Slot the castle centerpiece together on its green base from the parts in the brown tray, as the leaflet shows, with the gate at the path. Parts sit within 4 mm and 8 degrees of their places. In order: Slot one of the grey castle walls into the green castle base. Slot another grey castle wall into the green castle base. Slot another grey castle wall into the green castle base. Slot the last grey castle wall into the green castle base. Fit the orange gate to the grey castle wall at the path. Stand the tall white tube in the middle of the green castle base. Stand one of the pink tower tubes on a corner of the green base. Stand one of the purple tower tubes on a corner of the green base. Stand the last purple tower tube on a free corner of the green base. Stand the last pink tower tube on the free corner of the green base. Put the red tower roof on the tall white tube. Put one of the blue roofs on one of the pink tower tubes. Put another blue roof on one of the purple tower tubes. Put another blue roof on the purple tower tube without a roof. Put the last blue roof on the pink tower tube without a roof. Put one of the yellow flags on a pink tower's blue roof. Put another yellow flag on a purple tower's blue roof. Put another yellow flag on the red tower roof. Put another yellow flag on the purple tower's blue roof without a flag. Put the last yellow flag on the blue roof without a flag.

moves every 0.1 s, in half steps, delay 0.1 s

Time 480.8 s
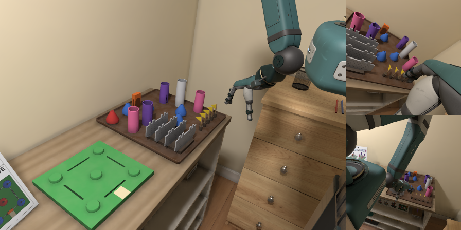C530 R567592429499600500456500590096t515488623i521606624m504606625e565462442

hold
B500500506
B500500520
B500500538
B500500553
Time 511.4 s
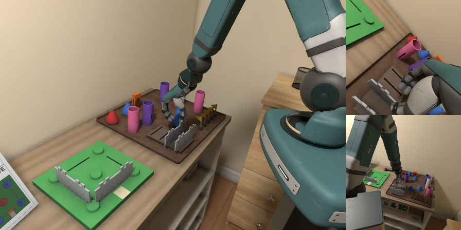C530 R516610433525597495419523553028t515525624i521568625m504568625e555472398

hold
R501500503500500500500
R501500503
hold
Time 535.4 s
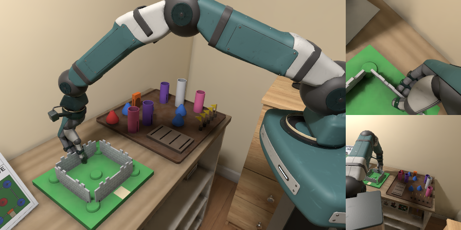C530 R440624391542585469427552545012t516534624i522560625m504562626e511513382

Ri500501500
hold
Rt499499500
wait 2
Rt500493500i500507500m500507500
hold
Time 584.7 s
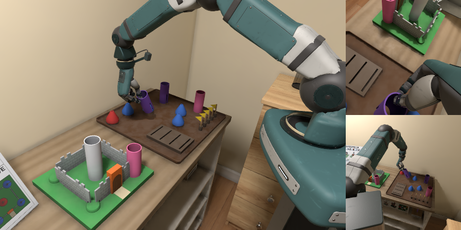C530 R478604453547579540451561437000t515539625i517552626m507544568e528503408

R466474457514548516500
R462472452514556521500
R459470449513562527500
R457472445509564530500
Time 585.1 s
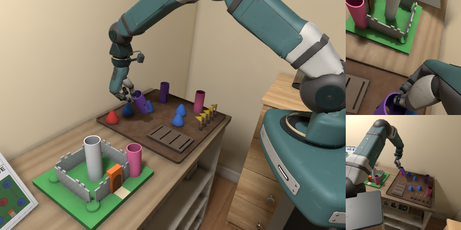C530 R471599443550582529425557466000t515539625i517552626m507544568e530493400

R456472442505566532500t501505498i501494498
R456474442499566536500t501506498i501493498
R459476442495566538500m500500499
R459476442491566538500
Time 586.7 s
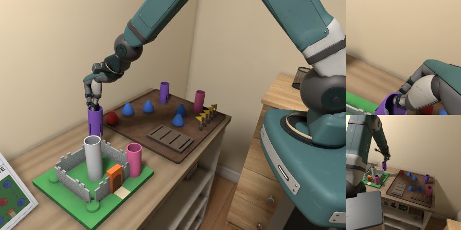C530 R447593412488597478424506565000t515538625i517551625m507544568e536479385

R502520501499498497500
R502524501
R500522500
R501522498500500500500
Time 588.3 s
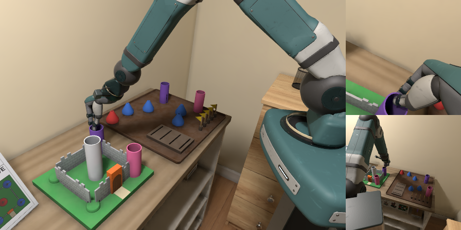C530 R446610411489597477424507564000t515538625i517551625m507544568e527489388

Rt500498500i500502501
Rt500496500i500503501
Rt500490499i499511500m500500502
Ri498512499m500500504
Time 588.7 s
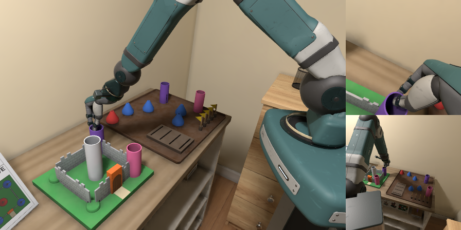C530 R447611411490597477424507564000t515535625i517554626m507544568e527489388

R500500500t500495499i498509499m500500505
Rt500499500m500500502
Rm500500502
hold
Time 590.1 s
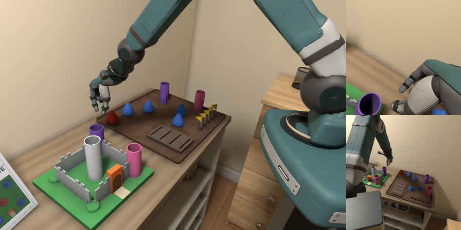C530 R454597425501599486419509558010t515529625i515565626m507544574e535482391

R555484627520474475500
R557488630518474475500
R559492631516474474500
R561500632514472474500
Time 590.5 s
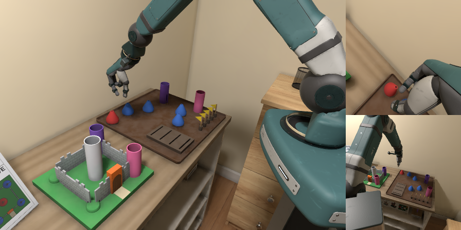C530 R466594452520598501412518543010t515529624i515565626m507544574e539484401

R561506632511470474500
R561510632510468473500
R560514630509468475500
R561520628508468477500
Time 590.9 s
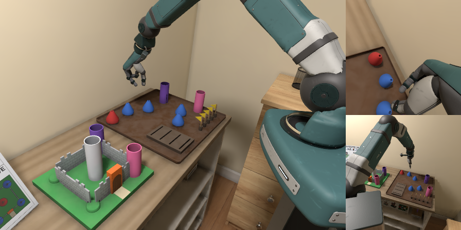C530 R477596476535593512409531527010t515529624i515565626m507544574e540490410

R559524627505468478500
R557526619502468479500
R552526607502470483500
R544522592502474488500
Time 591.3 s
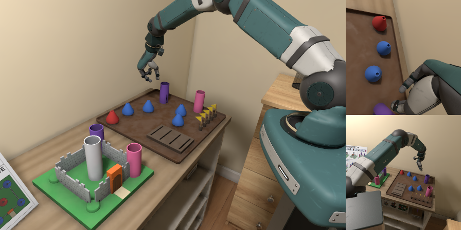C530 R489601501545586524411545507010t515529624i515565626m507544574e542506424

R537518574501478489500
R522510544
R508504518501496498500
R501498503
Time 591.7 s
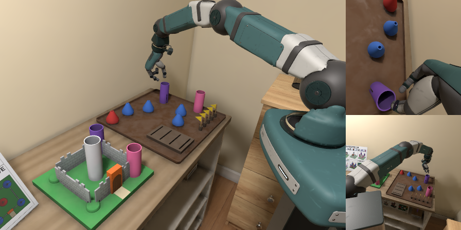C530 R496604514547583530414550496010t515529624i515565626m507544574e543521432

hold
hold
hold
R498520499
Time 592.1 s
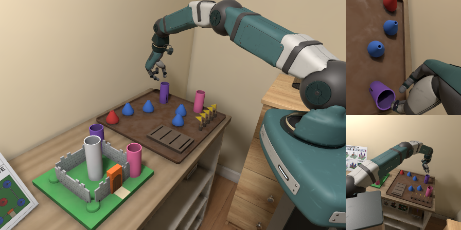C530 R496603514547583530414550496010t515529624i515565626m507544574e543521432

R498540499
R500550500
R500544500
R500528500
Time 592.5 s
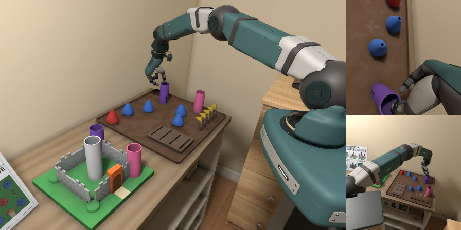C530 R496612514547583530414550496010t515529624i515565626m507544574e543526433

R500514500
hold
hold
Rt500505500i501495500
hold
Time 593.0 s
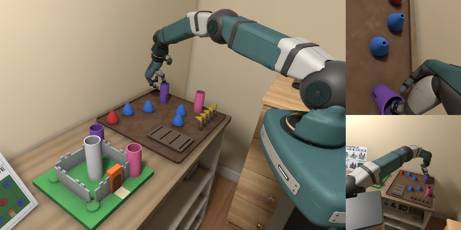C530 R496614514547583530414550496010t515529624i515565626m507544574e543528433

Rt500505500i501494500
Rt500505500i500494500
Rt500505500i500495500
Rt500505500i501494500
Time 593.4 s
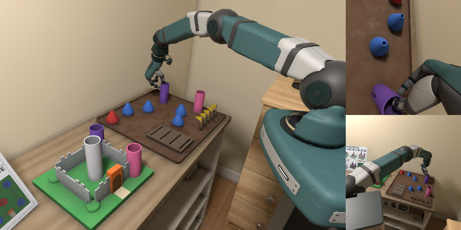C530 R496614514547583530414550496001t515535625i516558626m507544574e543528433

Rt500505500i501494500
Rt500503499i501496499
R498498499t500505497i501494497m500500497
R488486498500498500500t500506498i500497498
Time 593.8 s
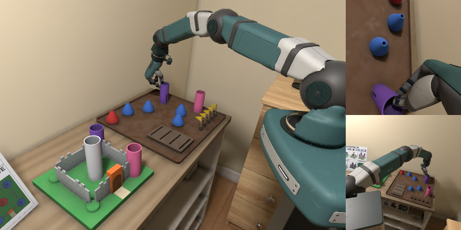C530 R496614514547583530414550496000t515538625i517551626m507544574e543528433

R477468497500496500500t501510498i500496499m500500497
R472454497500496500500t501510498m500500497
R475450496500496500500m500500497
R486466497i501494498m500500497
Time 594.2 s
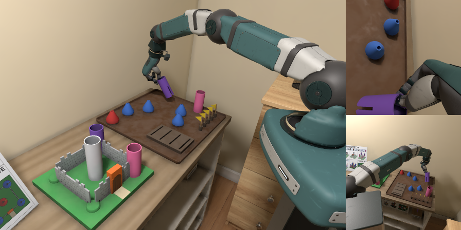C530 R492608514546583531414550494000t515539625i517552626m507544571e541528432

hold
Rt502507498m500500498
R500500500
R497498494
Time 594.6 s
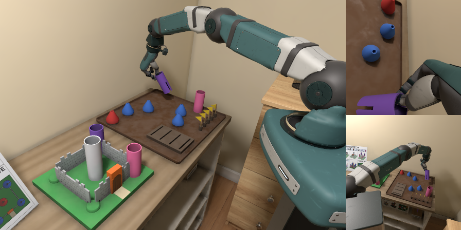C530 R490604513546583532414550493000t515540625i516552626m507544567e541527432

R486488467501500503500
R471476435503500506500
R460468406506498510500
R453466389505498512500
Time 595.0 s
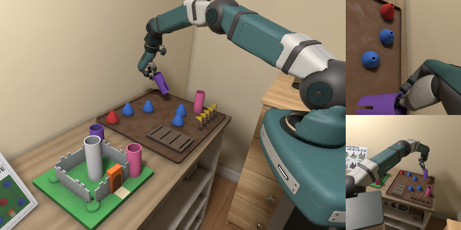C530 R487602507544584532413548494000t515540625i516552626m507544567e540517428

R446466380505498512500
R444466375504496514500
R443466370504496514500
R443468370503496515500
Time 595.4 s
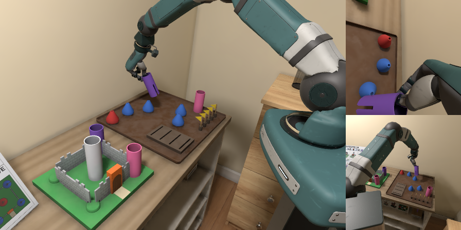C530 R474594480534586538408539494000t515540625i516552626m507544567e538492410

R441470369501494514500
R443470370500492516500
R441470369500492516500
R441468369498492517500
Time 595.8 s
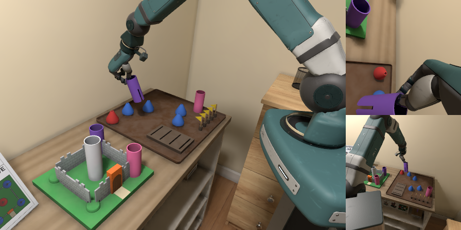C530 R464588457524588541405530491000t515540625i516552626m507544567e538484400

R441470369496492516500
R441470369496492516500
R443472368495492518500
R443476368495490518500
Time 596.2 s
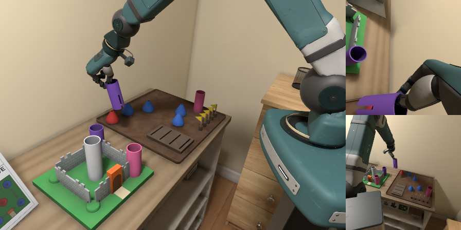C530 R451582431511591540403518485000t515540625i516552626m507544567e539478387

R443490370493490517500
R441508369492490516500
R442526371492490516500
R445536373490492515500
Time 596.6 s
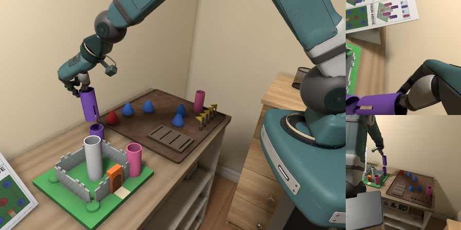C530 R437580401495593536403504476000t515540625i516552626m507544567e535477375

R448540381490492515500
R453540396491492513500
R465540418492494511500
R475536441494496508500t503508498
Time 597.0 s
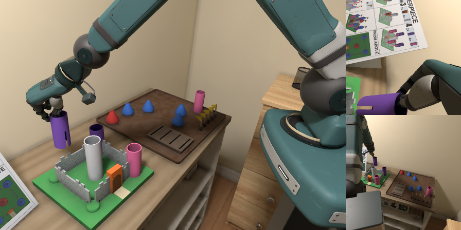C530 R427587380485594530404494472000t515540625i516552626m507544567e529482370

R487522468
R495508488
R499502497
hold
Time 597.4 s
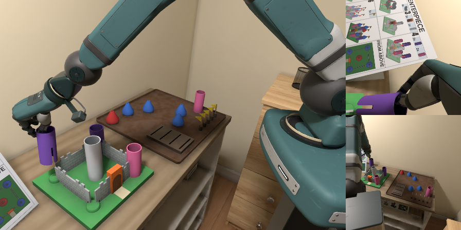C530 R424592373482594527405490470000t516540625i516552626m507544567e526486367

hold
hold
R503508499503496495500
R503516499505494491500
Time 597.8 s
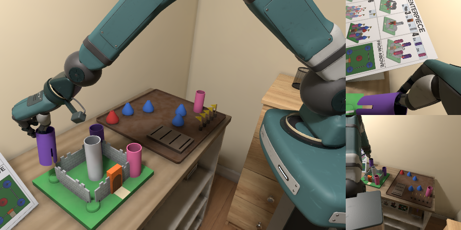C530 R424592372482594527405490470000t516540625i516552626m507544567e525486367

R501520498504496493500
R500520500500498496500
R500520500
R500520500
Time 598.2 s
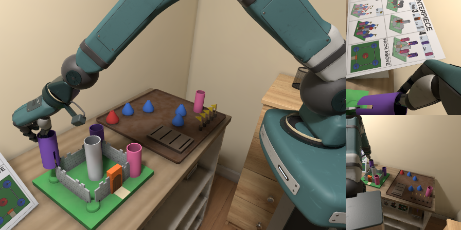C530 R424596372485595529406495467000t516540625i516552626m507544567e524488367

R499522497
R499528497
R499532497500498500500
R499534497
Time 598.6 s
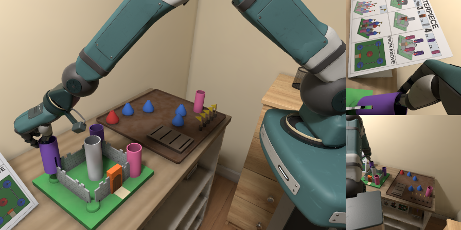C530 R424602372486595529406496467000t516540625i516552626m507544567e521492367

R502534496
R502532496
R501526498
R500522500
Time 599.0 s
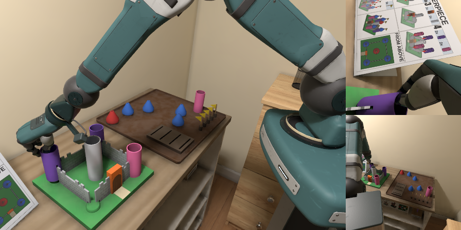C530 R424608371485595529406496467000t516540625i516552626m507544567e519495367

R500512500
hold
hold
hold
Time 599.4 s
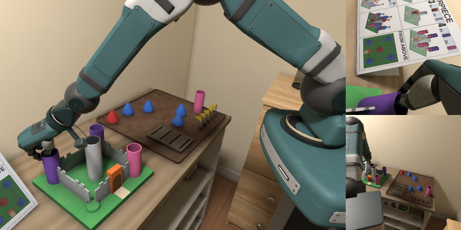C530 R424611371485595529406495467000t516540625i516553626m507544567e518496367

Rt501504499i500497499
Rt500499500i500499500
Rt500498500i500502500
Rt500496500i499504500
Rt500490499i498514500m500500502
Rt500488499i498516498m500500505
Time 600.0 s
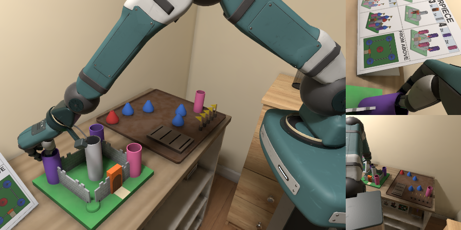C530 R424611371485595529406496467000t516535625i516556627m507544567e517497367

Rt500493499i499510498m500500506
Rt500498500i500503499m500500502
Ri500499501m499500502
Rm499500502
hold
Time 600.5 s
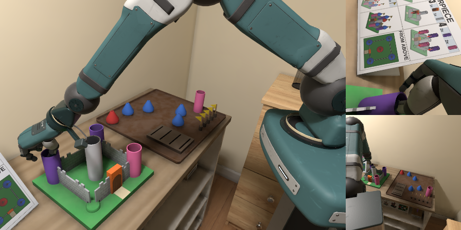C530 R424611371485595529406496467010t516529624i515565626m506543574e517496367

Ri500499500
Rm500500501
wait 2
R500480500
R503460504
R515444515499504497500
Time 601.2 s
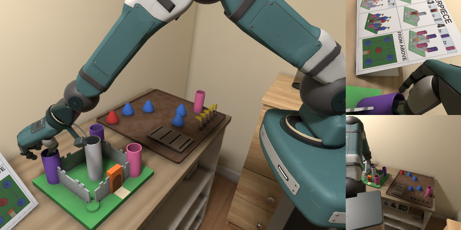C530 R424608371485595529406495467010t516529624i515565626m506543574e518496367

R529438531497508496500
R551444561495516493500
R574456587492524489500
R589464602490530488500
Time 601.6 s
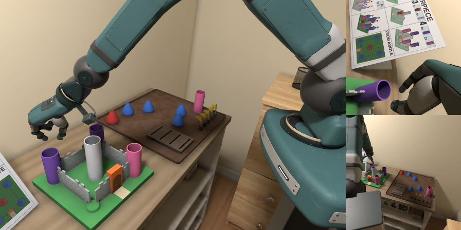C530 R432597380491596527403498475010t516529624i515565626m506543574e525486369

R593468606490532488500
R594472609490534488500
R595472612490534488500
R596474613490536488500
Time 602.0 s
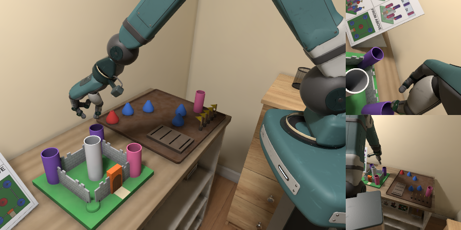C530 R454590403505598520400505501010t516529624i515565626m506543574e540474378

R598478613490538488500
R597482615490540488500
R596484617490540490500
R599488616490542490500
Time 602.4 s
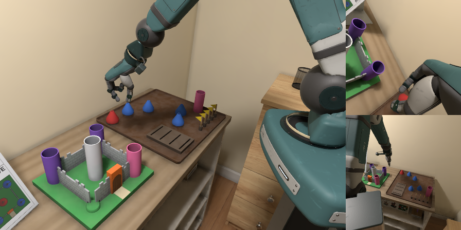C530 R474586425516598509405513527010t516529624i515565626m506543574e551469385

R601490617489542492500
R601494617489544492500
R603498618489544492500
R604502619489544492500
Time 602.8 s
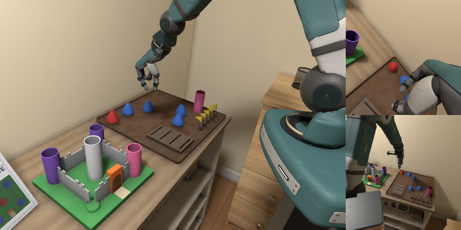C530 R492584444522598497416521551010t516529624i515565626m506543574e556468390

R604506619488544493500
R605508617488544493500
R605512617487544495500
R606514615488542496500
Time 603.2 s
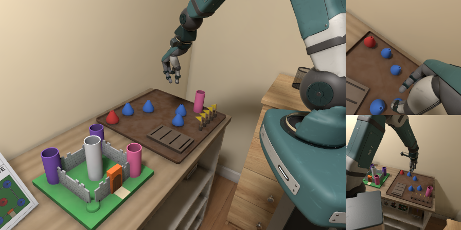C530 R515586469522595478440531574010t516529624i515565626m506543574e563472404

R604516615488540496500
R601518608488538496500
R592518599490536497500
R581516586492530498500
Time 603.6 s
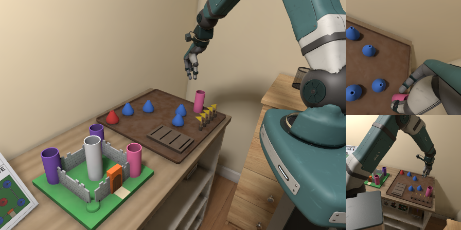C530 R532588487517592466461538584010t516529624i515565626m506543574e566477414

R569512571492524498500
R543508543496514500500
R518504517
hold
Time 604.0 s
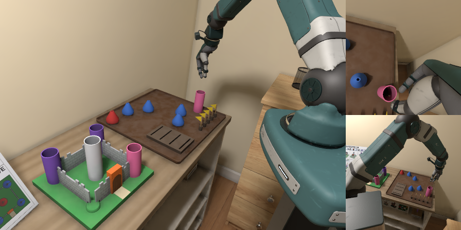C530 R544590499512590459473543586010t516529624i515565626m506543574e571485424

hold
R493516505494476494500
R484534509488452489500
R477548513482436486500
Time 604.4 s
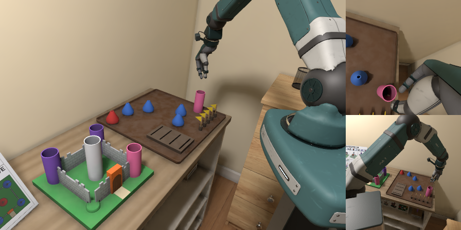C530 R543594500523588459462547579010t516529624i515565626m506543574e569489427

R476550512482434486500
R480546508483440489500
R486536506486452492500
R491522504491472495500
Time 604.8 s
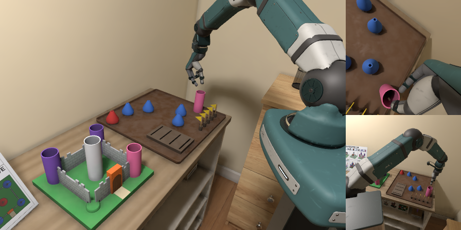C530 R540603502547581463437559551010t516529624i515565626m506543574e563503435

hold
hold
hold
R500520500
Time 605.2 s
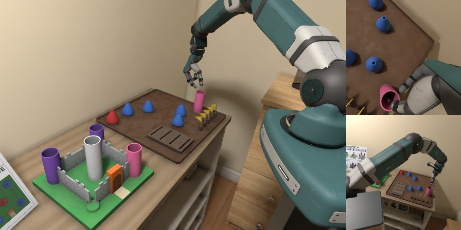C530 R539604502549580464436560547010t516529624i515565626m506543574e563505436

R500542500500500500500
R500550500
R500542500
R500528500
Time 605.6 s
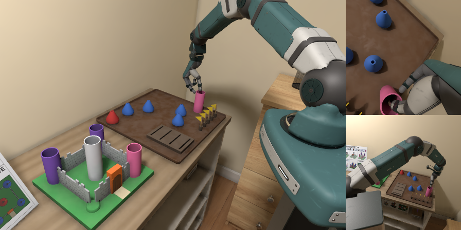C530 R539611502549580464436561547010t516529624i515565626m506543574e562509437

R500514500
hold
hold
Rt500505500i501494500
hold
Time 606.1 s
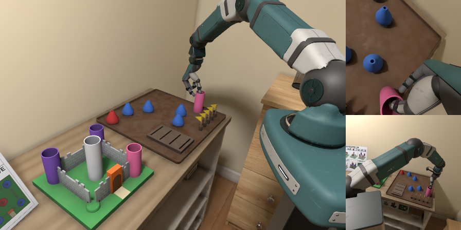C530 R539614502549580464436560547010t516529624i515565626m506543574e562511438

Ri500494500
Rt499504500i500494500
Rt499504500i500494500
Rt500504500i501493499
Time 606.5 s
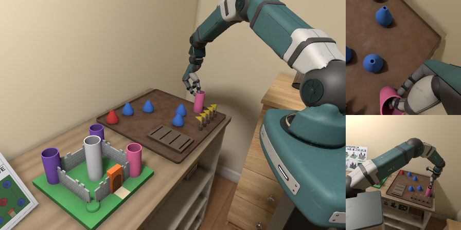C530 R539614502549580464436560547002t515534624i516558626m506543574e562511438

Rt501502499i501496498
Rt501505498i501494498m500500497
R499498502t500503499
R489484508500498500500t500504499m500500497
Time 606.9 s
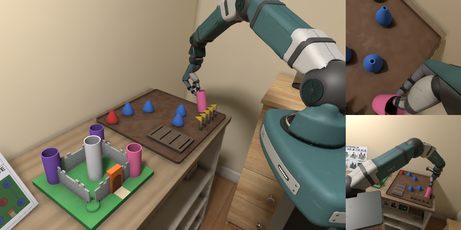C530 R539614502549580464436560547000t516537624i517552625m506544574e562511438

R479468514m500500497
R475454516500498500500i501496499m500500497
R478450516500498500500m500500497
R486466509m500500497
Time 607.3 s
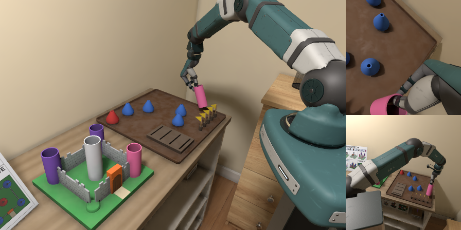C530 R535607505549580465435560546000t515538624i517551625m506544569e560511438

R494488503500498500500t500504499
R500500500
hold
R498498495
